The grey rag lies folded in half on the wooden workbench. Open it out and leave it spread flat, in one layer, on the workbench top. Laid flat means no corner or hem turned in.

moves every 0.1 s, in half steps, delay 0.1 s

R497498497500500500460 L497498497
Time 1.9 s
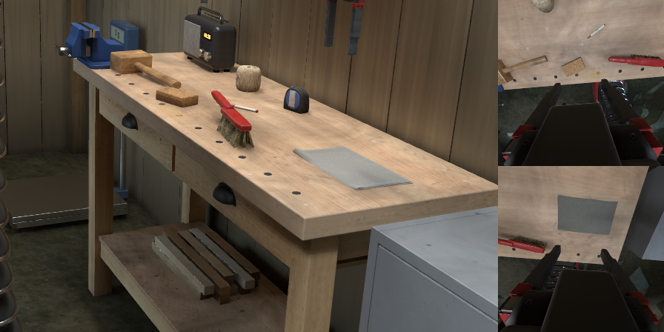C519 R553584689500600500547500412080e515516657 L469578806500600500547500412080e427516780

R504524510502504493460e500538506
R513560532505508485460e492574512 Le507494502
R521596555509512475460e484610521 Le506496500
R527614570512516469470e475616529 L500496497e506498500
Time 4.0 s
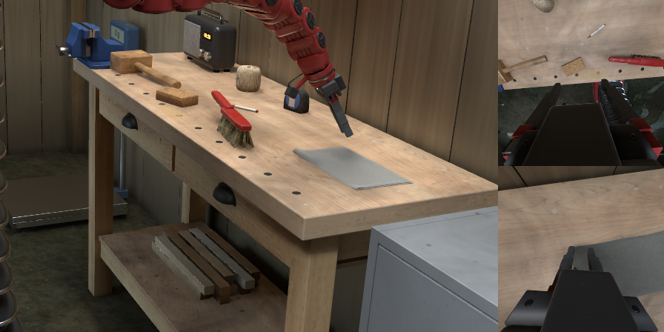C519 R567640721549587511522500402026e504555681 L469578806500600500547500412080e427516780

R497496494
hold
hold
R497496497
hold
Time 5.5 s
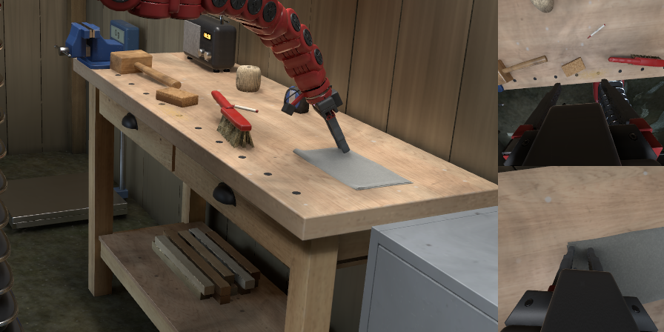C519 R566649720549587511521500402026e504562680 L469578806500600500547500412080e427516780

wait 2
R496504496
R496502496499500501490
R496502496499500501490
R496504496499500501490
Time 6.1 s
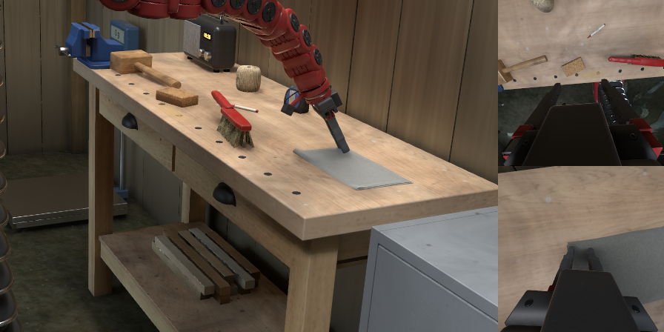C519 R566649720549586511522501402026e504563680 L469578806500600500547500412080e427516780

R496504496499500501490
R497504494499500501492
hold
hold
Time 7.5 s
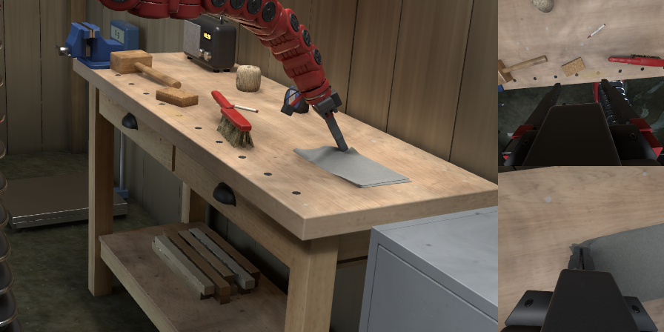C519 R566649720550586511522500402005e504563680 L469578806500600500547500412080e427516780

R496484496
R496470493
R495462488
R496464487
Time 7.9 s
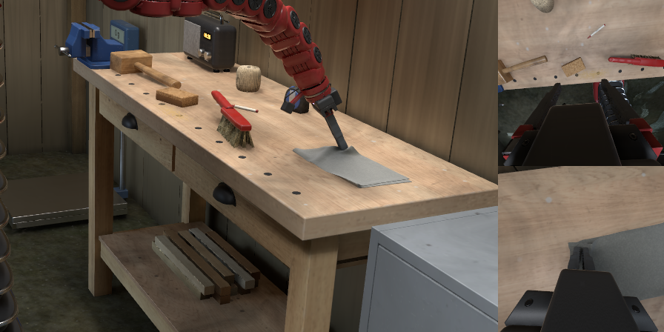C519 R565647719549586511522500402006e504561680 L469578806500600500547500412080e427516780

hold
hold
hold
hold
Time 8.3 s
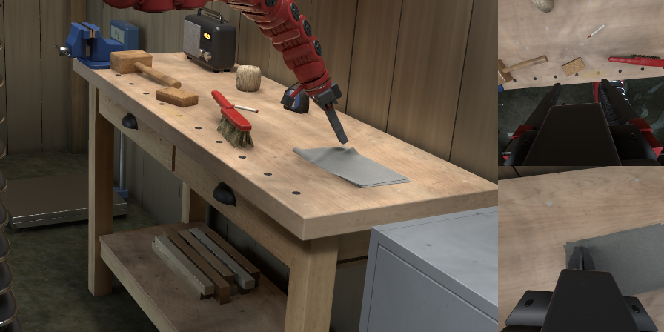C519 R565644718549586511522500402006e504556680 L469578806500600500547500412080e427516780

hold
R497496503500500500522
R497496506
R498508507
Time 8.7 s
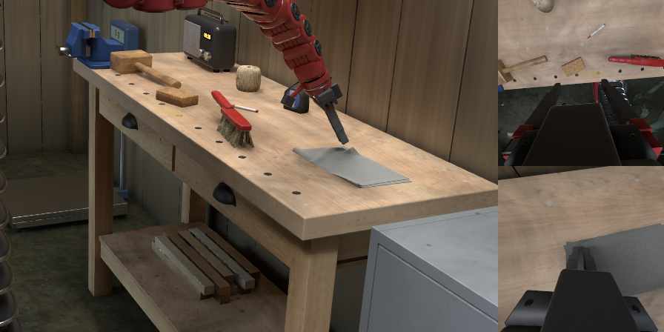C519 R565644719549586511522500402017e504556680 L469578806500600500547500412080e427516780

R498524504
R497534500
R497534500
R499520499
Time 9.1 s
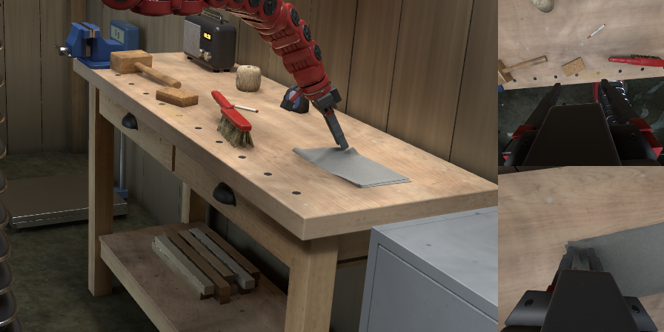C519 R565648720549587511522500402028e504559680 L469578806500600500547500412080e427516780

R499512499
hold
hold
R497504497
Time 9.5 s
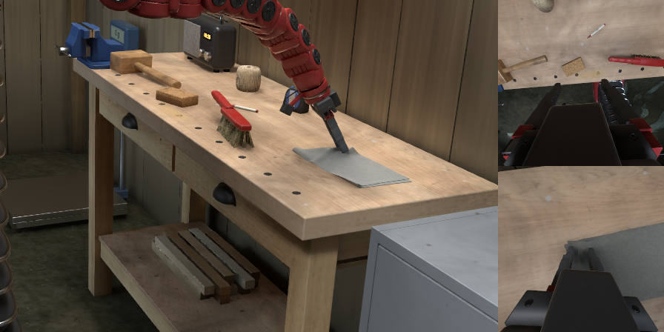C519 R565649720549586511522500402028e504562680 L469578806500600500547500412080e427516780

R497504497499500501490
R497504497499500501490
R497504497499500501490
R496504496500500500491
R497504494500500500491
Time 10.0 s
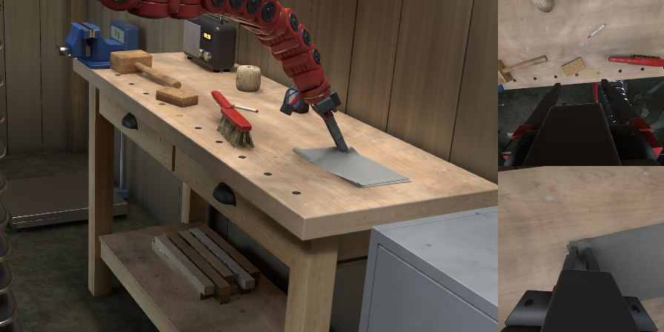C519 R565649720549586511522500402018e504562680 L469578806500600500547500412080e427516780

hold
hold
R496504496499502501497
hold
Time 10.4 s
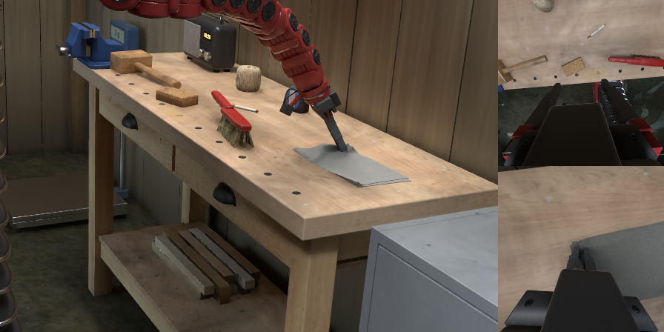C519 R565649720550586511522500402008e504562680 L469578806500600500547500412080e427516780

R497504497500500503504
hold
hold
R496504496500500500500
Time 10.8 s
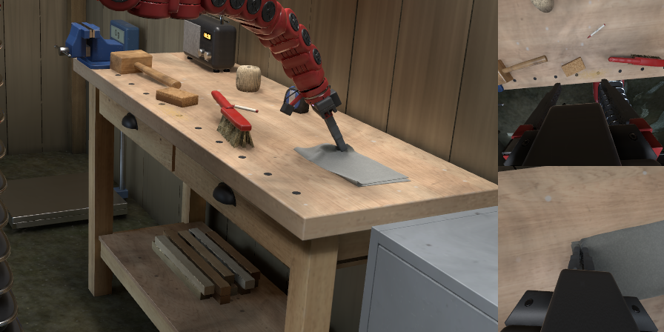C519 R565649720549586511521500402005e504562680 L469578806500600500547500412080e427516780

hold
hold
hold
hold
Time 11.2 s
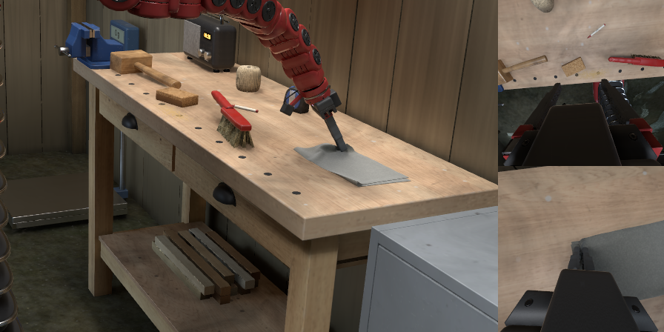C519 R565649720549586511522500402005e504562680 L469578806500600500547500412080e427516780

R500498497500500500500
hold
hold
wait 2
R496502498
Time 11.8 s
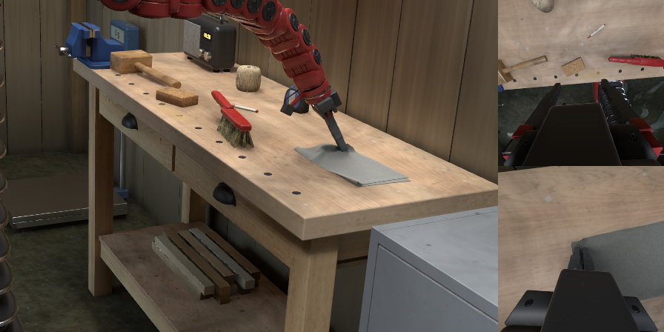C519 R566649720550586511522500402005e504562680 L469578806500600500547500412080e427516780

R494506500500500503500
hold
R496506498
hold
R496506498
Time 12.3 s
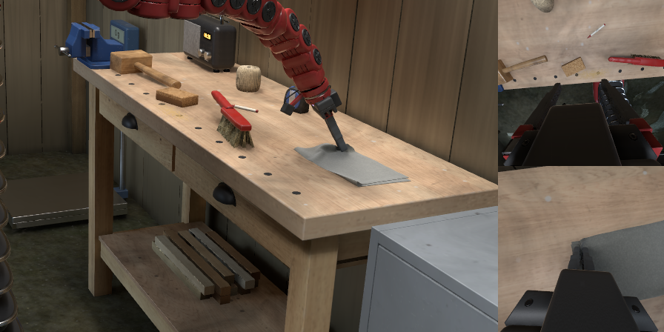C519 R566649720549586511521500402005e504563680 L469578806500600500547500412080e427516780

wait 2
R496496498
R496484498
R496466496
R495452491500500500500
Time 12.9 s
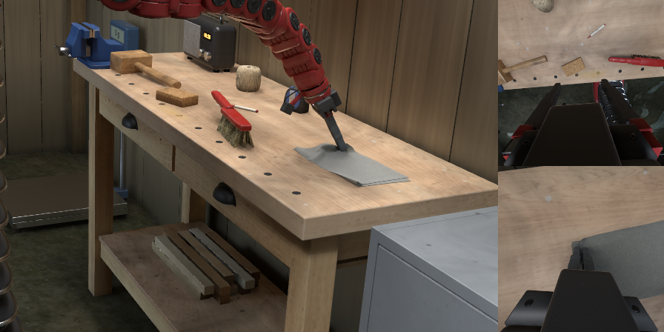C519 R565649720549587511522500402005e504562680 L469578806500600500547500412080e427516780

R495456488
R499468490
hold
hold
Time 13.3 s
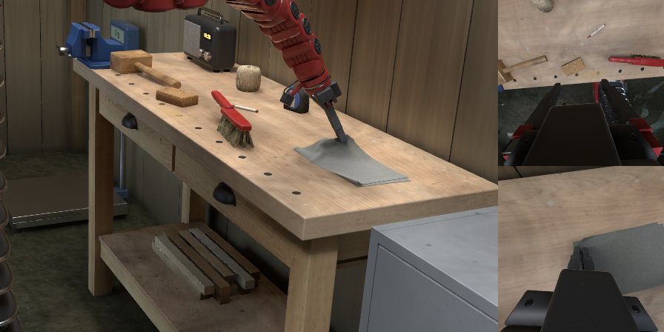C519 R565643719549587511522500402005e504555680 L469578806500600500547500412080e427516780

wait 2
R497496497
hold
R497504497
R499518499
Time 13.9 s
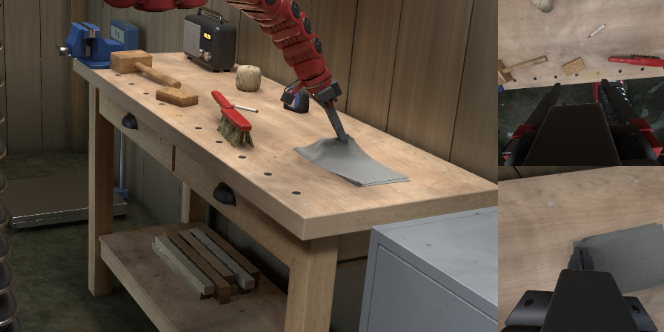C519 R565643719549587511522500402005e504555680 L469578806500600500547500412080e427516780

R500528503
R501530510
R502522511500500500528
R503510509
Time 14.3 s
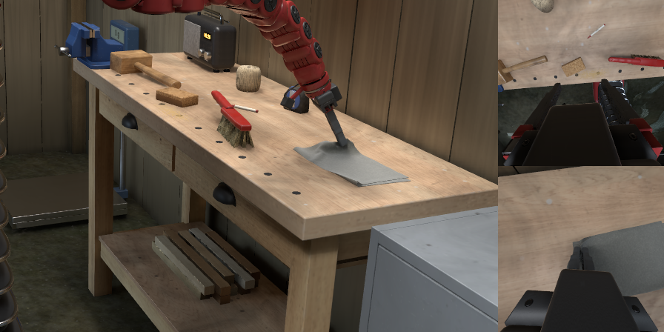C519 R565646719548587511521500402005e504559680 L469578806500600500547500412080e427516780

hold
hold
hold
hold
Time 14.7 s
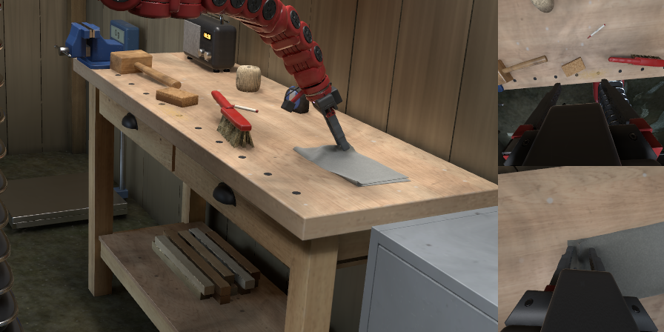C519 R566648720548587510521500402032e504562681 L469578806500600500547500412080e427516780

R497482500
R497454500
R499442499
R499452496
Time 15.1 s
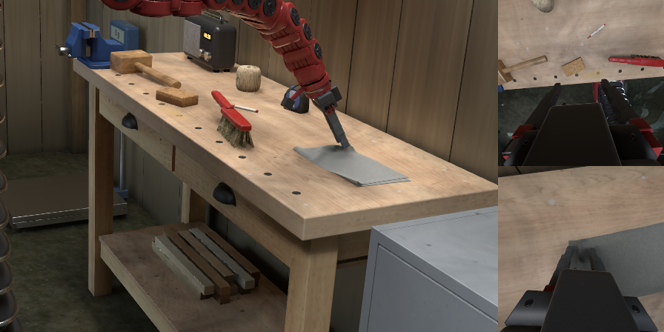C519 R565645721549587511522500402033e504560681 L469578806500600500547500412080e427516780

hold
hold
hold
hold
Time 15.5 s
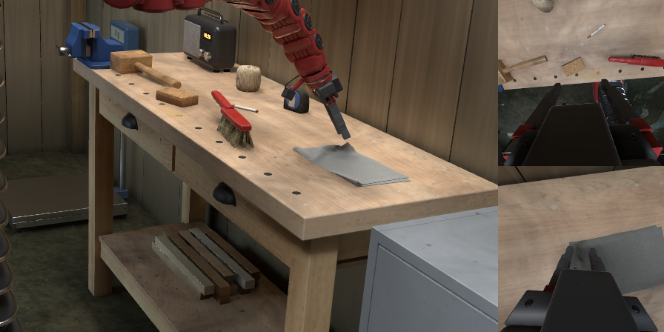C519 R565641721549587511522500402033e504555681 L469578806500600500547500412080e427516780

hold
hold
hold
R500496497
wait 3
R514490474501496501494
R530484450500490503500
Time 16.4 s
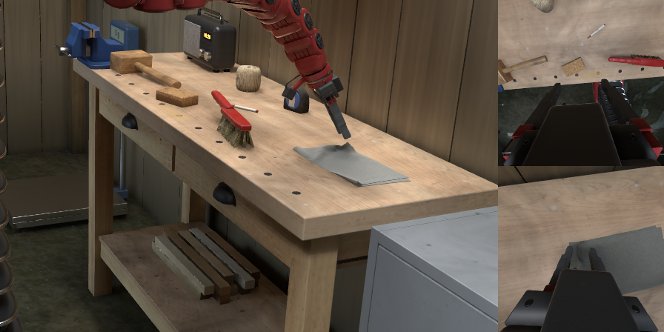C519 R566640721549587511522500402033e504554681 L469578806500600500547500412080e427516780

R551482420501486504500
R562488402501482504500
R569494392501480504500
R572496389503478503500
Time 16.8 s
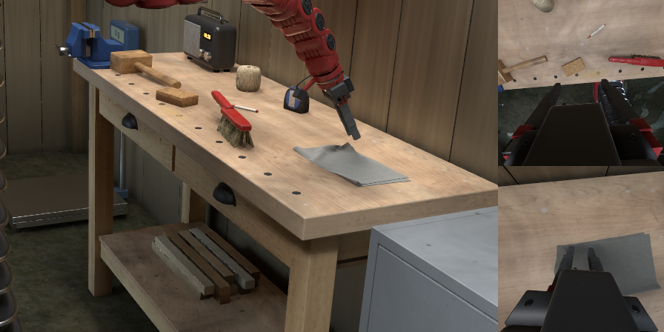C519 R571639712546588513527500404027e509550674 L469578806500600500547500412080e427516780

R575500387501478501500
R573504385501478499500
R573510385502480496500
R573510391502480493500
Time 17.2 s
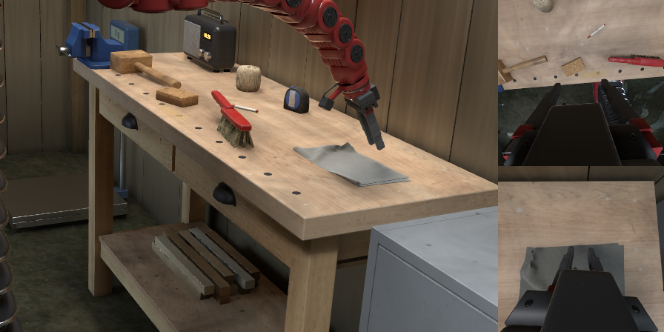C519 R583639695543588519538501407027e517553657 L469578806500600500547500412080e427516780

R550514418500486494500
R530506447
hold
hold
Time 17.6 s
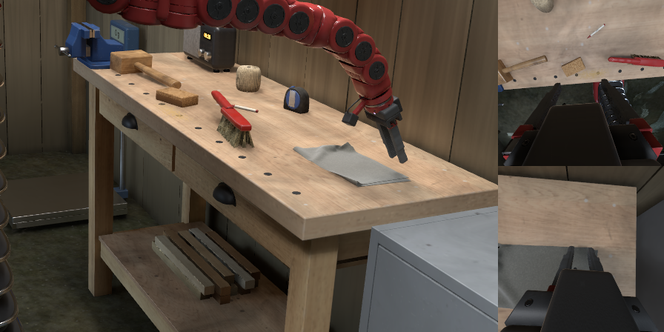C519 R592641682543587523546501411027e520562645 L469578805500600500547500412080e427516780

hold
R499498499
hold
hold
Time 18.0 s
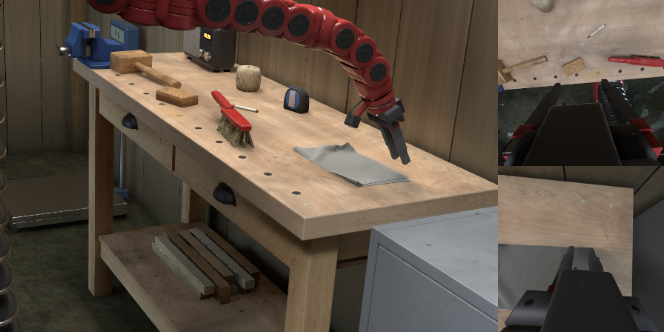C519 R593641680544587523546500411027e521562644 L469578806500600500547500412080e427516780

R503512509501496499500
R505528514501492499500
R508544520500490500500
R504548516500492500500e503556547
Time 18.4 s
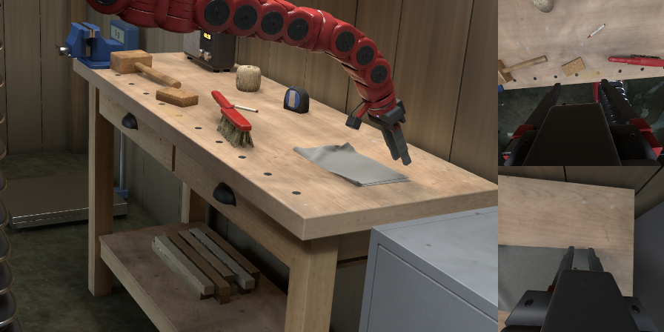C519 R593642682544587524547501412027e521565645 L469578806500600500547500412080e427516780

R501540507e493546548
R499524501e487534534
R497510497e488518522
R494506497497500497500e497504514
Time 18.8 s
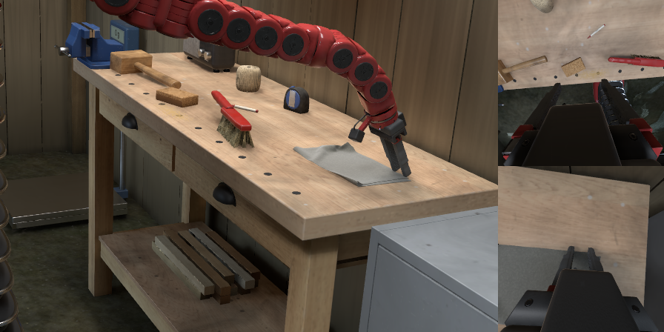C519 R595649684542587526550501414026e520574651 L469578806500600500547500412080e427516780

Re503494509 L500498497
R494506497
L500498497
hold
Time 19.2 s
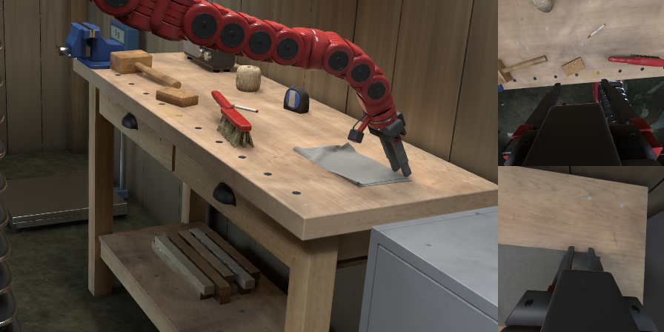C519 R595649683544586525551500414026e519576652 L469578806500600500547500412080e427516780

R493506498501500501490
R493506498501500501490
R496506498501500501490
R496506498499500501492
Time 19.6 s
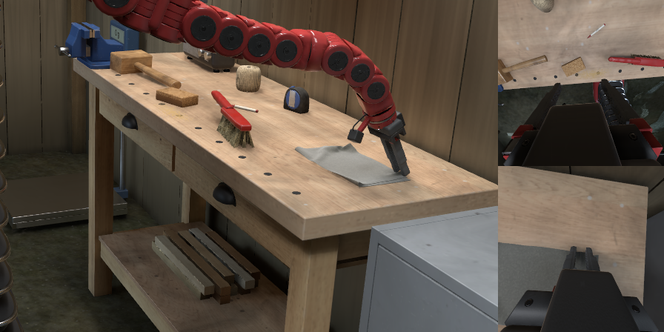C519 R594649683544586525551500414017e518577652 L469578806500600500547500412080e427516780

L499498499
R493506498499500501497
hold
R493506498501500501505
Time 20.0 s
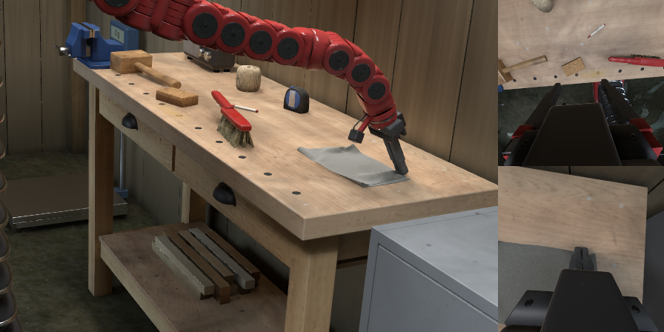C519 R595649683544586525551499414002e519576652 L469578806500600500547500412080e427516780

hold
hold
hold
L500498497
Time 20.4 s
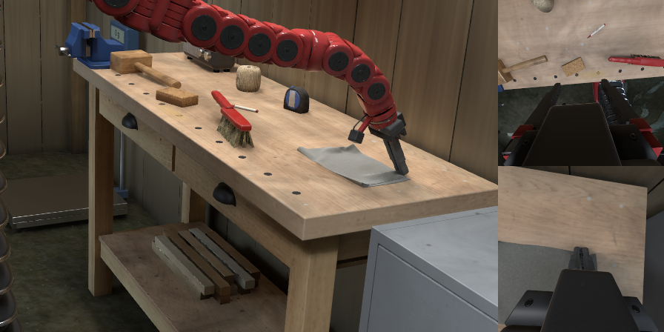C519 R595649683544586526551500414005e518576652 L469578806500600500547500412080e427516780

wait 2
R494496500
R494484500
R494468500
R496454501
R497458500
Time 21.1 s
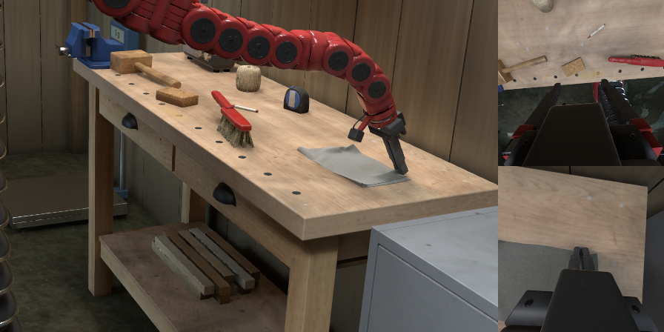C519 R595648683543587525551500414005e518578651 L469578806500600500547500412080e427517780

hold
hold
hold
hold
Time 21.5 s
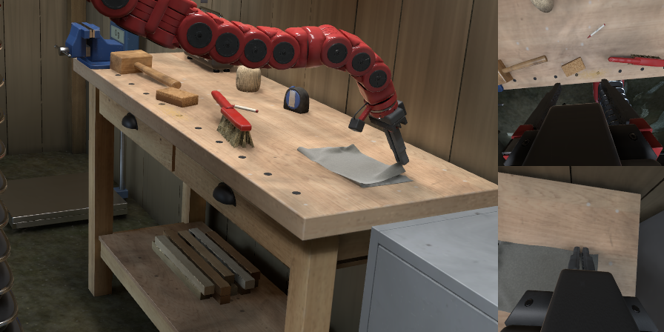C519 R594643684543586525551500414005e517578651 L469578806500600500547500412080e427517780

hold
hold
R497498500
R499498501
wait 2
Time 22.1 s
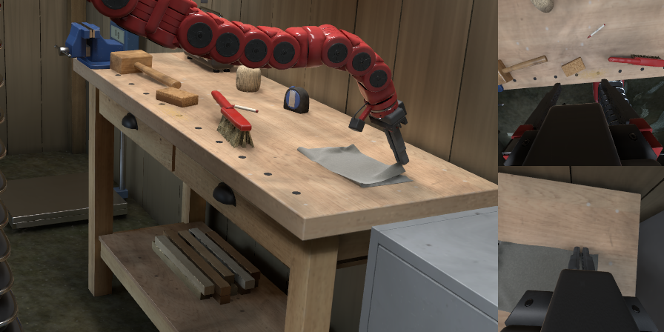C519 R594643684543587525551500414005e517577651 L469578806500600500547500412080e427517780

hold
R499498499500500500495
hold
hold
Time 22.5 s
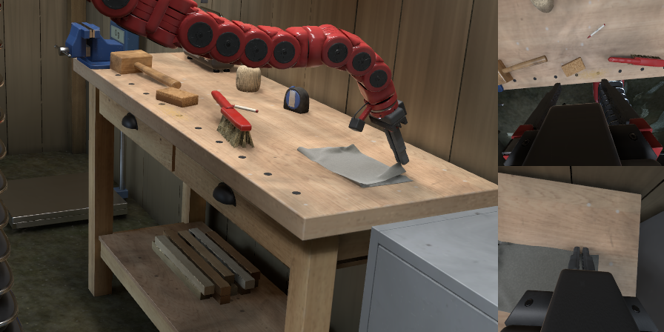C519 R594643684543587525551500414005e517577652 L469578806500600500547500412080e427517780

hold
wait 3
R489468491499502501500
R477440484498504504500
R461414473497508506500
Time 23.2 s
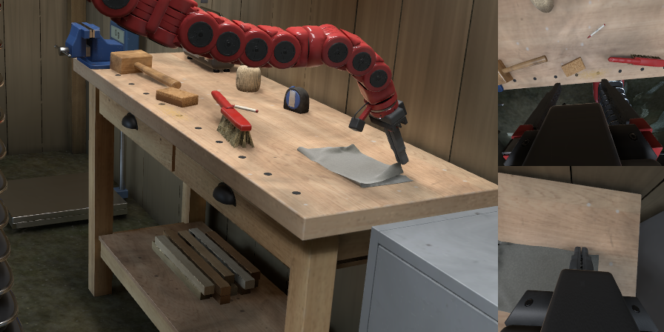C519 R594642684543587525551500414001e517577652 L469578806500600500547500412080e427517780

R447406464496508507500
R435402454496510507500
R424408448495510510500
R416416442495510510500
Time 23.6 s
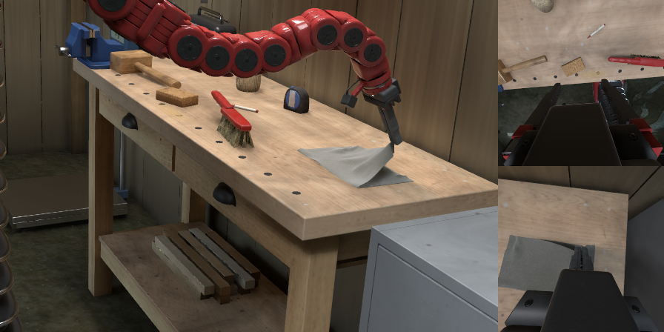C519 R587629679542588522547500412001e512579650 L469578806500600500547500412080e427516780

R410430439497508511500
R421450448497506508500e477498467
R441468460498504507500e489496464
R456486470498504507500e495492450
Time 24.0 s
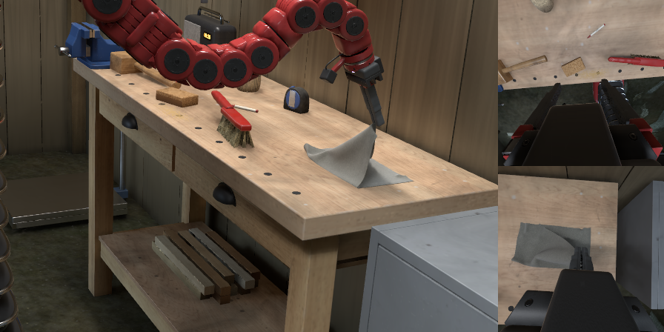C519 R575618671540590519543500410001e506580645 L469578806500600500547500412080e427516780

R466490475e499486441
R467488476498504504500e498482442
R467486476e496482449
R467488479498502504500e492484459
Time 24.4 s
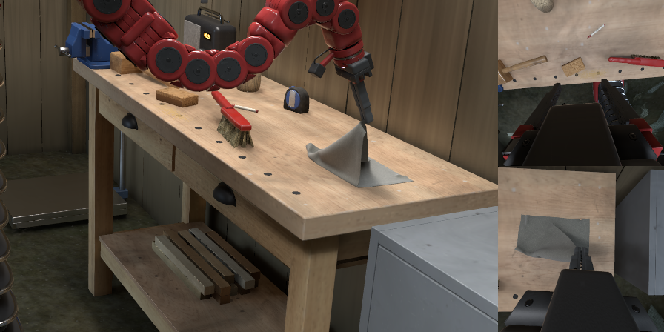C519 R569616667538591517541500409001e505579637 L469578806500600500547500412080e427516780

R474492483e494486470
hold
hold
hold
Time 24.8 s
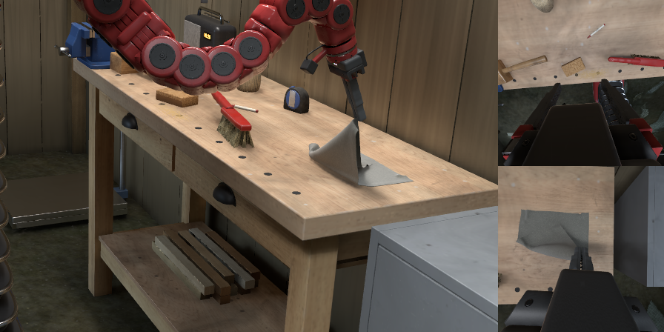C519 R565615664537591516540500408001e503577631 L469578805500600500547500412080e427517780

hold
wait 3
R471508478500504500500e483508470
R444522457500506500500e463520436
R421544442499508501500e445526409
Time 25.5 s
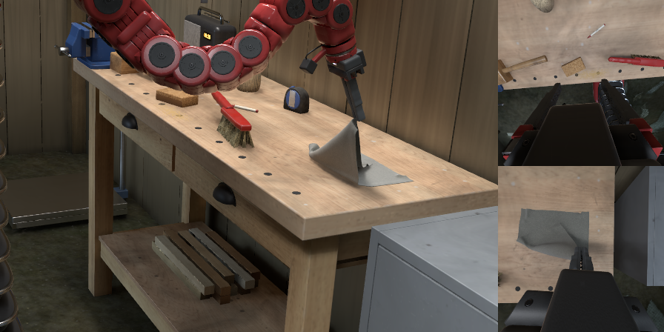C519 R564615664537592516540500408001e503577630 L469578806500600500547500412080e427517780

R416562439500508503500e436522401
R417576443498508504500e431516406
R420586449500508506500e431522417
R421592456500508506500
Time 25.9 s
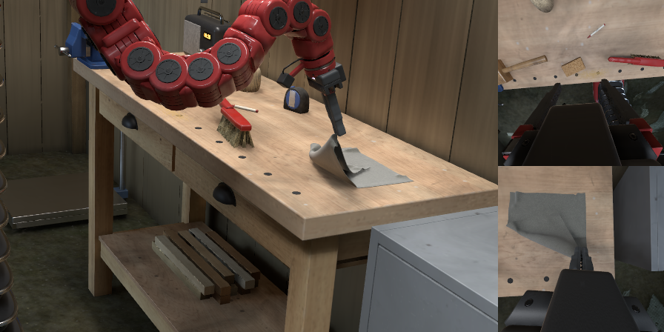C519 R552622655538592514536499407001e494580616 L469578805500600500547500412080e427517780

R425590463500508503500
R429588468500508503500
R436580472500508503500
R443570477
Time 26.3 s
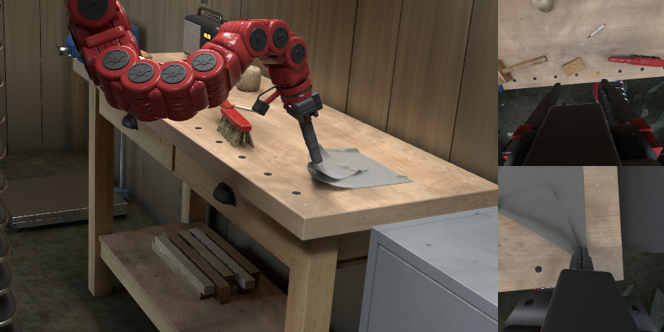C519 R541637649537592511531499405001e483586606 L469578806500600500547500412080e427517780

R451560480500506503500
R465542486
R481522491
hold
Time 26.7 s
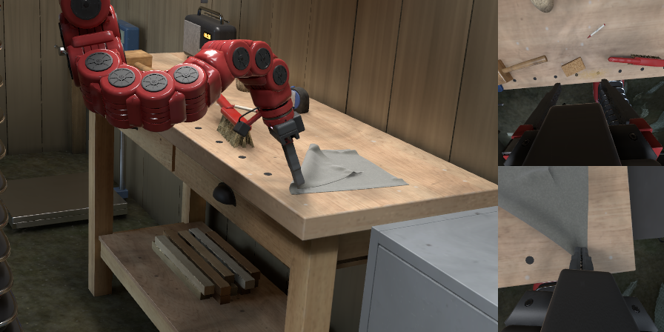C519 R534647646536593510528500404001e476592603 L469578806500600500547500412080e427517780

hold
hold
hold
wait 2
R499498499500500500510
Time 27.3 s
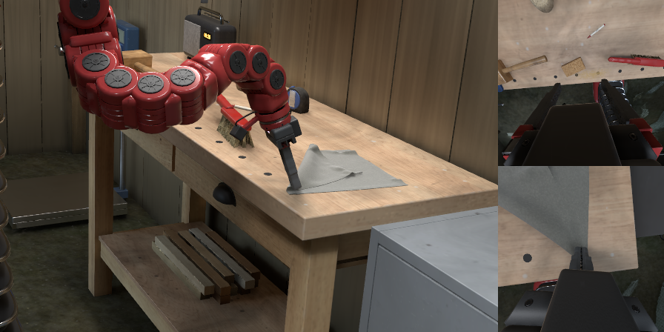C519 R533648646536593510528500404001e475592603 L469578806500600500547500412080e427517780

hold
hold
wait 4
R488500490
R478500479
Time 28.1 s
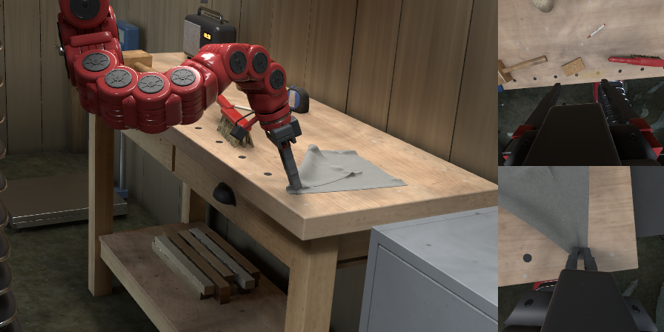C519 R533648646536593510528500404011e475592603 L469578806500600500547500412080e427517780

R470500471
R467494468503502500515
R478470477504512504500
R492446488505526509500e523472498
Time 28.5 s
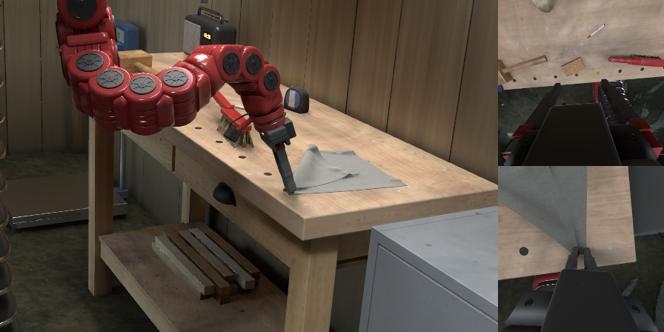C519 R529648643536593510528500404016e471592599 L469578806500600500547500412080e427517780

R511428509508538512500e556456519
R526426525508544514500e577442535
R541434541508546514500e587448558
R549444550507548516500e591448574
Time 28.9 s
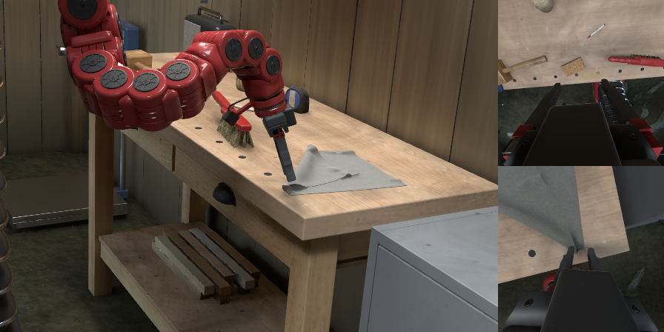C519 R529640642533594508512504401026e476587600 L469578805500600500547500412080e428517780

R556456557505548514500
R559466563504548513500
R561476566502548511500
R563484567502550511500
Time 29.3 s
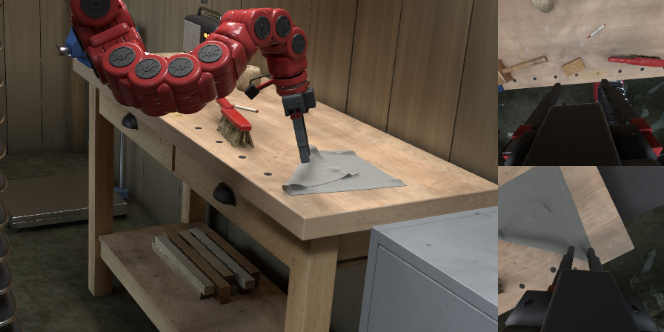C519 R538633650526596504487508401026e489581611 L469578805500600500547500412080e427517780

R561494566500550511500
R563498564498550510500e542472644 Le503498500
R563506564497550508500
R563510564497548506500
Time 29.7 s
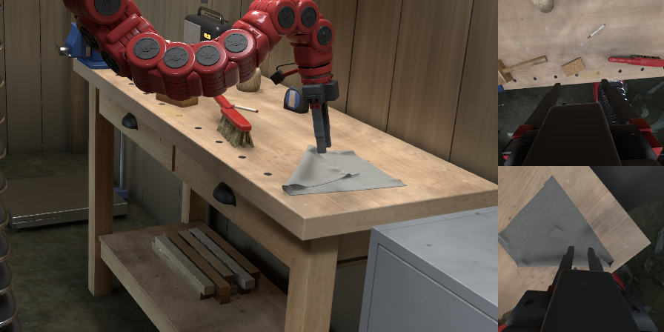C519 R548631660520598499461507408026e498578630 L469578806500600500547500412080e427517780

R556520560494548505500
R550528557493546504500
R542536554491544503500
R538542552491542503500e542442630
